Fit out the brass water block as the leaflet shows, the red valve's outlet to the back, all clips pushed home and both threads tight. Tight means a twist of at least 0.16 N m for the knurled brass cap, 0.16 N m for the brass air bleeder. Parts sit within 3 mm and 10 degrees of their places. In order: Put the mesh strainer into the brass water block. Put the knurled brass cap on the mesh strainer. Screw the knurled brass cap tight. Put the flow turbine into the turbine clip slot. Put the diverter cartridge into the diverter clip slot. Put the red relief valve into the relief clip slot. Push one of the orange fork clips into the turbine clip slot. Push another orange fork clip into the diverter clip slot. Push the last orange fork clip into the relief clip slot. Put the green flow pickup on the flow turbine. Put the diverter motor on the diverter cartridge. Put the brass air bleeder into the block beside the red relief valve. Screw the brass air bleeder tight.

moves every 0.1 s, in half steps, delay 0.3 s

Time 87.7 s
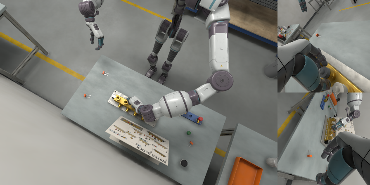C573 R420750424465586464571500430048t522524653i530592655m506592654e442725566 L496777309483598494561505421041t521472653i534411655m509411654e618696326

hold
L502480500
L502458500e508476496
L506448500e512470495
L516456501e520476497
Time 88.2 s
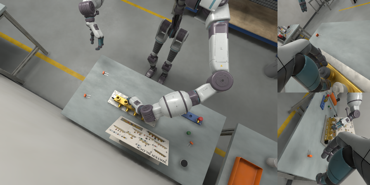C573 R420750424465586464571500430048t522524653i530592655m506592654e442725566 L496777309484598494561505421040t521472653i534412654m509411654e618696326

L542466494500502502500e544482498
L569470486498504504500e572484502
L595482483496506506500e590490507
L609490482494508506500e599494513
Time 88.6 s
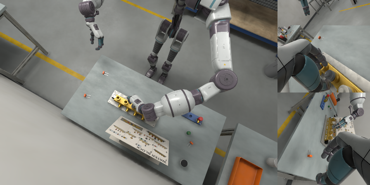C573 R420750424465586464571500430048t522524653i530592655m506592654e442725566 L498768309484598494561505421040t521472653i534412654m509411654e621691326

L611492480494506508500e601494517
L611500480496506506500e597496521
L611504480496508506500e593498525
L609500480496508506500e589496529
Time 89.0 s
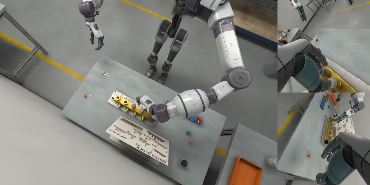C573 R420750424465586464571500430048t522524653i530592655m506592654e442725566 L516763306479597490557504418040t521472653i534412654m509411654e640688327

L611502480496506506500e584496532
L611502480496506506500e582494534
L611500480496508506500e578492536
L611504480496508506500e572494538
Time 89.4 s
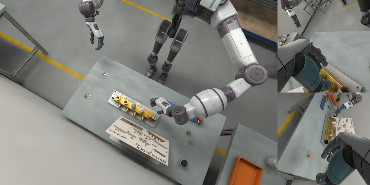C573 R420750424465586464571500430048t522524653i530592655m506592654e442725566 L540762302473596487553504415040t521472653i534412654m509411654e661687333

L609500478496506506500e570492540
L611500480496506506500e564490539
L611506482496506506500e560490539
L611500480494506506500
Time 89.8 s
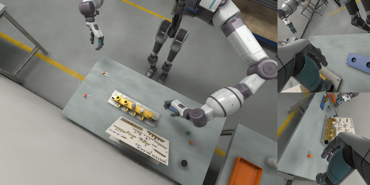C573 R420750424465586464571500430048t522524653i530592655m506592654e442725566 L564763297468593485548503412040t521472653i534412654m509411654e678686341

L611504480496508506500
L609504478496508506500
L609510478496506506500
L607518480496506506500
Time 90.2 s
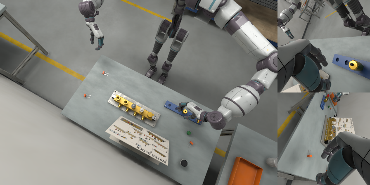C573 R420750424465586464571500430048t522524653i530592655m506592654e442725566 L588763293462591483544502410040t521472653i534412654m509411654e692683350

L599530483496506506500
L585540484496506504500
L557544489498504502500
L526540493
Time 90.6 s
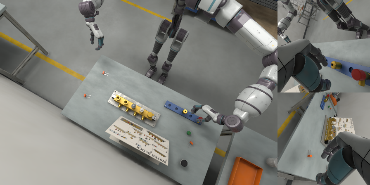C573 R420750424465586464571500430048t522524653i530592655m506592654e442725566 L611764289456588482539501408040t521472653i534412654m509411654e701682358

L506526498
L500508500
hold
hold
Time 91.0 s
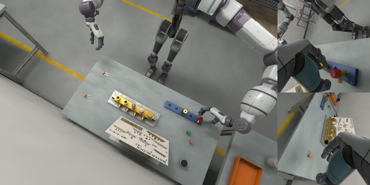C573 R420750424465586464571500430048t522524653i530592655m506592654e442725566 L624773286453586482536501407040t521472653i534412654m509411654e703683359

hold
hold
L500500498
hold
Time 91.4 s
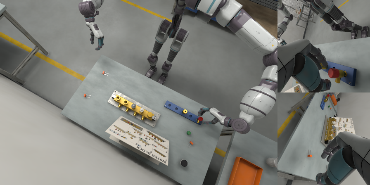C573 R420750424465586464571500430048t522524653i530592655m506592654e442725566 L624774286453587482536500407040t521472653i534412654m509411654e703683359

hold
hold
L500510500
L500522500502500502500
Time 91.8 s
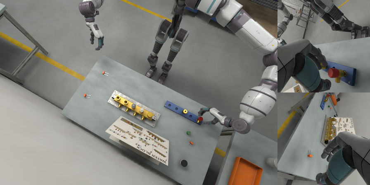C573 R420750424465586464571500430048t522524653i530592655m506592654e442725566 L624774286454587482536500407040t521472653i534412654m509411654e703683359

L500532502504502502500e487506487
L500536500
L500530498502502500500
L500524500
hold
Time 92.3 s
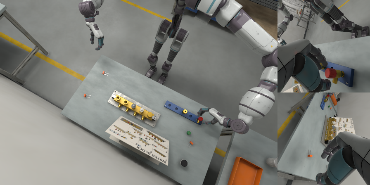C573 R420750424465586464571500430048t522524653i530592655m506592654e442725566 L624778287453587484536502407040t521472653i534412654m509411654e701684358

hold
L500500502
hold
hold
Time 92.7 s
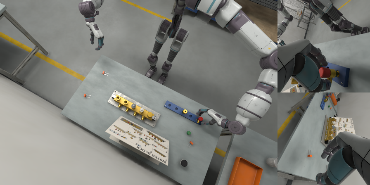C573 R420750424465586464571500430048t522524653i530592655m506592654e442725566 L624783286452587485535503406040t521472653i534412654m509411654e699686356

hold
Lt500496500i500503500m500503500
L502500498502500502500t500493500i500507500m500506500
Lt500490500i500510500m500509501
L500500500500500500500t500490500i500511500m500510500
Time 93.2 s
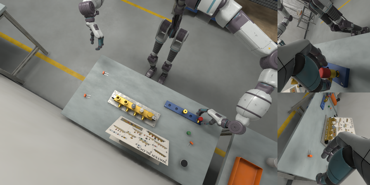C573 R420750424465586464571500430048t522524653i530592655m506592654e442725566 L624783287452587485535503406040t521472653i534412654m509411654e699686356

Lt500496500i500505500m500505500
Lt500499499i499501499m500501499
Lt502485495i498506497m500505497
Lt503472491i498512496m499511495
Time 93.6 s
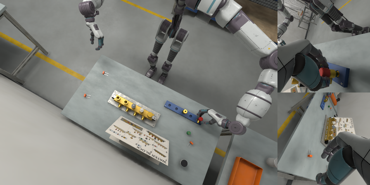C573 R420750424465586464571500430048t522524653i530592655m506592654e442725566 L624783286452586485535504406024t521464654i534420655m509420655e699686356

Lt504463486i498518494m499516493
Li498519494
Li497519494m499517493
hold
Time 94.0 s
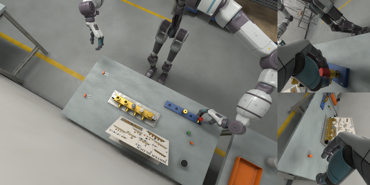C573 R420750424465586464571500430048t522524653i530592655m506592654e442725566 L624783286452586485535504406022t522463653i534421654m509421654e699686356

hold
L498498500
Lt504467487i497518494m499516493
Lt504468488i497517494m499515494
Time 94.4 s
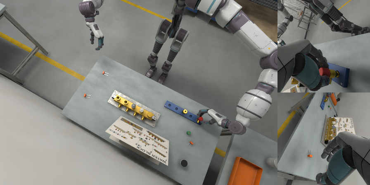C573 R420750424465586464571500430048t522524653i530592655m506592654e442725566 L624783286452587485535503406020t521462653i534421655m509421654e699686356

hold
Lt504469488
L500486502t503470489m499514494
L500464502
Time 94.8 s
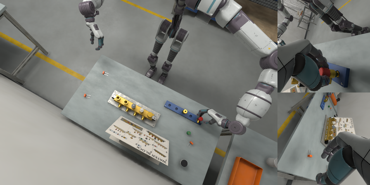C573 R420750424465586464571500430048t522524653i530592655m506592654e442725566 L624783286452587485535503406020t521462653i534421655m509421654e699686356

L496438502i497516495
L490414503
L474406507
L453410510
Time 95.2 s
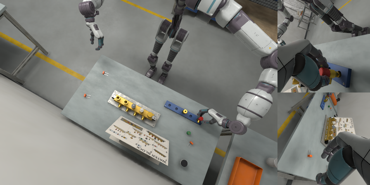C573 R420750424465586464571500430048t522524653i530592655m506592654e442725566 L624780286452587485535503406020t521462653i534421654m508421654e700685357

L429426516502498500500
L413442519
L403460521e479494481
L397474523500500502500
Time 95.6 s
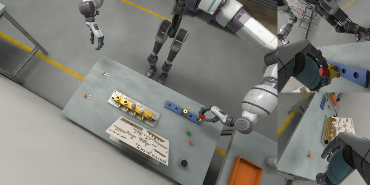C573 R420750424465586464571500430048t522524653i530592655m506592654e442725566 L618761288452587485535503406020t521462653i534421655m508421654e703681360

L395482522500498502500
L397496525
L395498524500498502500
L395500524e458506466
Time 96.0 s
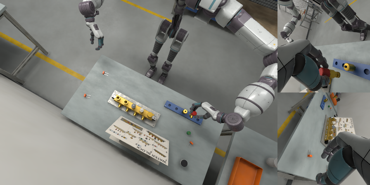C573 R420750424465586464571500430048t522524653i530592655m506592654e442724566 L598751292453587484536503407020t521462653i533421655m508421654e699680356

L395500524500498502500
L395498524
L395496524500498502500
L395500524e440508465
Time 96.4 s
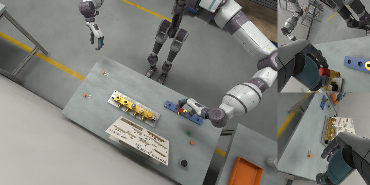C573 R420750424465586464571500430048t522524653i530592655m506592654e442724566 L575751297453587484538503407020t521462653i533421655m508421654e690682349

L395500524e436504465
L395498522500498502500t503471489m500514494e434506466
L395500524e432510468
L395500524498498500500e427508470
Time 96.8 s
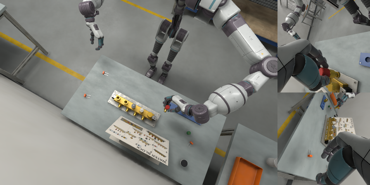C573 R420750424465586464571500430048t522524653i530592655m506592654e442725566 L552751302453587484539504408020t521462653i533421655m508421654e678685341

L395498524498498500500e423506472
L395498524500498502500e421504474
L395502524500498502500e417506476
L395504524e415506477
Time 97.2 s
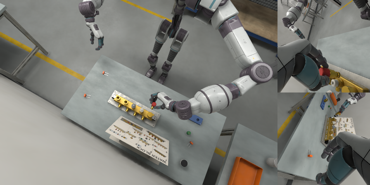C573 R420750424465586464571500430048t522524653i530592655m506592654e442724566 L530750307453587483540503408020t521462653i533421655m508421654e663686333

L395506522500498502500e413506481
L395510522e411508485
L403516521498498500500e414510491
L415528520498498500500e422516496
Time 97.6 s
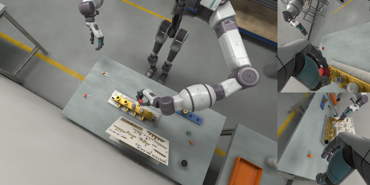C573 R420750424465586464571500430048t522524653i530592655m506592654e442724566 L507750313453587483541504409020t521462653i533421655m508421654e644687328

L439534515e444518499
L468538506500498502500e470520500
L490530499
hold
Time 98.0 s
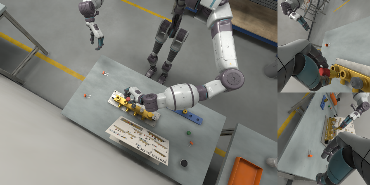C573 R420750424465586464571500430048t522524653i530592655m506592654e442724566 L486754317454587482542503409020t521462653i533421655m508421654e625689326

L502502500
hold
hold
hold
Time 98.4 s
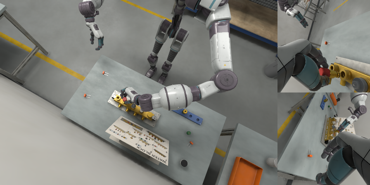C573 R420750424465586464571500430048t522524653i530592655m506592654e442725566 L481760318453587482543504410020t521462653i534421655m508421654e621693326

hold
L500502500500500496500
L500506500502500492500
L500508500505500490500
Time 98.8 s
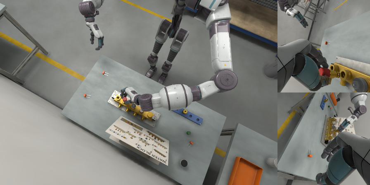C573 R420750424465586464571500430048t522524653i530592655m506592654e442725566 L481760318453586481543504410020t521462653i534421655m508421654e621693326

L500512500502500492500
L500512500
L500510502
L502510500
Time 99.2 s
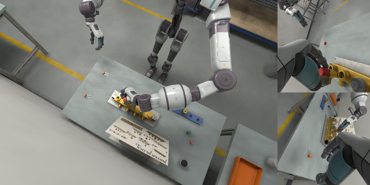C573 R420750424465586464571500430048t522524653i530592655m506592654e442725566 L481761318457589483543503410020t521462653i534421655m508421654e619692326

L500510500
L500510500
L500510500
L500510500
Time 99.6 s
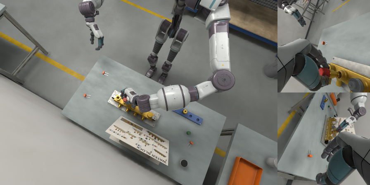C573 R420750424465586464571500430048t522524653i530592655m506592654e442725566 L481764318459589483543503410020t521462653i534421655m508421654e618693326

L500510500
L502512500
L502516500
L500518498
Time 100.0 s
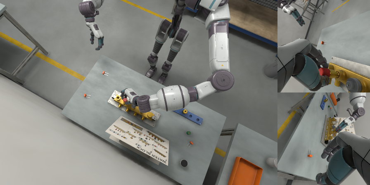C573 R420750424465586464571500430048t522524653i530592655m506592654e442725566 L481766318458589483543503410020t521462653i534421655m508421654e618694326

L498518498
L500514498e494500502
L502518498e494502502
L500522498i498517494e496506502
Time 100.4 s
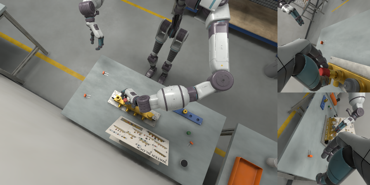C573 R420751424465586464571500430048t522524653i530592655m506592654e442725566 L482768318458589483543503410020t520462653i533421655m508421654e617696326

L500526498e496512500
L500528496t505469489i498516495m500515494e496512500
L500526496t506468488
L500520496
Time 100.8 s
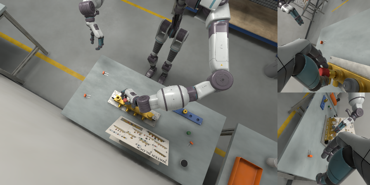C573 R420750425465586464571500430048t522524653i530592655m506592654e442724566 L481769318458589483543503410020t519462653i533422654m508421654e617696327

L500524498500500498500
hold
hold
hold
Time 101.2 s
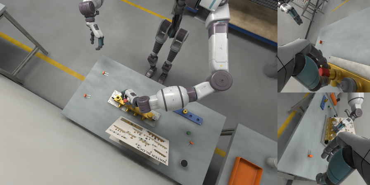C573 R420750424465586464571500430048t522524653i530592655m506592654e442725566 L481771318458589483543503410020t519462653i534423654m508421654e617697327

hold
L500516498t504475492i498512496m500512495
L500510498t501492498i499504499m500504499
L500504498t500501500i500499500m500500501
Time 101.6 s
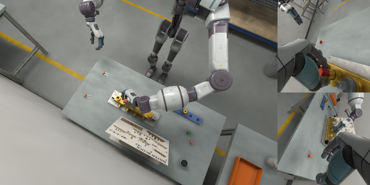C573 R420751425465586464571500430048t522524653i530592655m506592654e442725566 L482771318458589483543503410020t519462653i534423654m508421654e617697327

L500502498m500499500
L500500498i500499500
Lt501500500i500499500m500499499
Lt500502500i500497500m500498500
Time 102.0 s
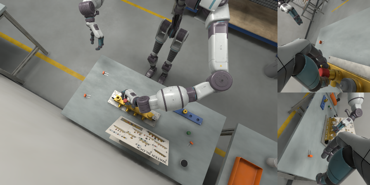C573 R420751424465586464571500430048t522524653i530592655m506592654e442725566 L482771318459590483543503410023t519464653i534422654m508420655e617697327

Lt501507500i500493500m500494500
Lt501507500i499493500m500493500
Lt502504500i499496500m501496500
L500504502m501500500
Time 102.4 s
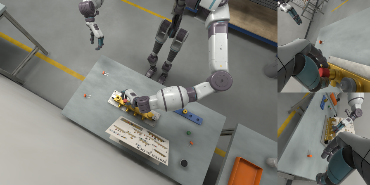C573 R420750424465586464571500430048t522524653i530592655m506592654e442725566 L482771318459590483543503410027t519465653i534419654m508418654e617697327

L500506502i500501500
hold
hold
hold
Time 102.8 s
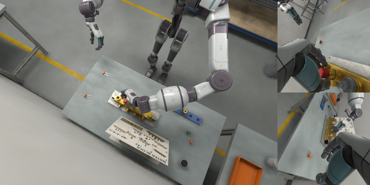C573 R420750424465586464571500430048t522524653i530592655m506592654e442725566 L482771318459590483543503410037t521471653i534413654m509413654e617697327

L502482500
L502458500e506476494
L504438506e510462493
L505434514e514462495
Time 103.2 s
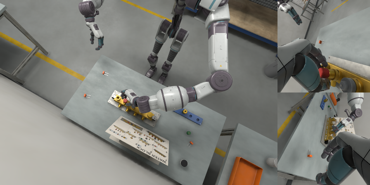C573 R420750424465586464571500430048t522524653i530592655m506592654e442725566 L482771318459590483543503410036t521471653i534414654m509413654e617697327

L507442516e514470497
L507458514e514478499
L506482508e508490498
hold
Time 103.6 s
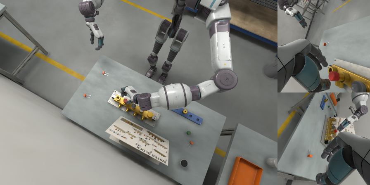C573 R420750424465586464571500430048t522524653i530592655m506592654e442725566 L482758320459589483543502410036t521471653i534414654m509413654e620690325

hold
hold
L500498500
hold
